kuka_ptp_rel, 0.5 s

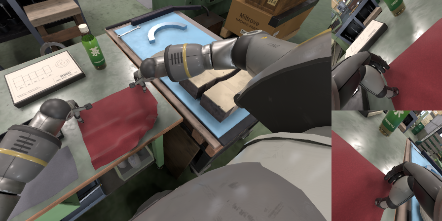R joints 71 47 -87 86 30 -47 68, 653 -236 756, 0 0 -100, 100 -7 0, 46, tips 13 10 104, 18 68 105, 3 69 105, -10 69 102, -23 71 92. L joints 54 20 -59 80 15 -63 51, 666 53 757, 1 0 -100, -100 6 -1, 46, tips 13 -10 104, 18 -69 105, 3 -68 105, -10 -69 102, -23 -71 91. Torso joints 222. Camera 190 -41 1307, 44 -32 -84, -59 -81 0

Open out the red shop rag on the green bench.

R: PTP_REL {A1 0.54, A2 -0.50, A3 -1.44, A4 -1.08, A5 -0.12, A6 0.99, A7 0.82}
R: SET_thumb({thumb_x 0.7, thumb_y 0.0, thumb_z 0.9})
R: SET_middle({middle_x 0.9, middle_y -0.2, middle_z -0.2})
L: PTP_REL {A1 -0.28, A2 -0.47, A3 -0.19, A4 -1.34, A5 -0.45, A6 1.12, A7 0.09}
L: SET_middle({middle_x 0.0, middle_y -1.0, middle_z -0.2})
